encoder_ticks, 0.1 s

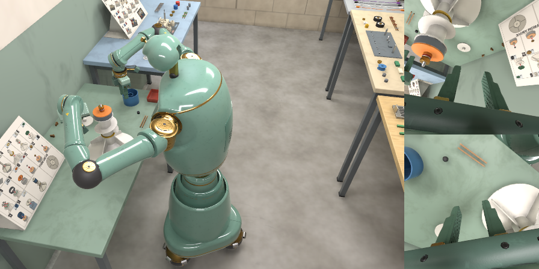R joints 113 51 -100 121 127 -102 55, 440 -209 933, 0 0 -100, -72 69 0, 35. L joints 114 62 -82 122 120 -74 29, 493 162 1073, 37 -52 -77, 81 58 0, 36. Torso joints 248. Base. Camera -220 1119 1992, 13 -72 -69, -98 -19 0
3336,2629,906,3422,3495,883,2671,35,3345,2755,1110,3439,3415,1203,2380,36,248,0,0,2048

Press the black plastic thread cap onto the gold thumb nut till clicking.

3289,2676,921,3434,3457,882,2536,35,3345,2755,1110,3439,3415,1203,2380,36,248,0,0,2048
